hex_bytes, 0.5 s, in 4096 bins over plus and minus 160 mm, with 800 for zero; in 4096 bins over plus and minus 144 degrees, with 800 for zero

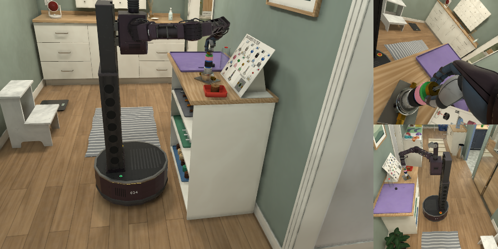R 155 426 1760, 0 100 1, -44 -1 90, 29, tips 13 18 105, 20 58 106, 6 60 106, -9 34 55, -18 33 50. Base. Camera 1463, 2 46 89, 100 -5 0

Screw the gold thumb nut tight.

8027FD802803800880E9C83B9D170E7DB73B79F7E97237818017FD7D67FC7FF7E6800800800
